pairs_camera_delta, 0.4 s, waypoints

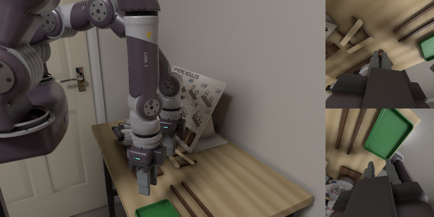R -38 196 593, 1 94 35, -38 33 -86, 32. L 23 138 750, 0 93 36, -34 33 -88, 11. Base. Camera 483, -1 -94 -35

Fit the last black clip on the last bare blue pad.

R: position x=+0 y=+0 z=+0 rotation rx=+0.0 ry=+0.0 rz=-0.1 | L: position x=+0 y=+4 z=+2 rotation rx=-0.1 ry=+0.5 rz=-0.3 grip=-11 | base forward=+0 left=+0 turn_left=+0.0
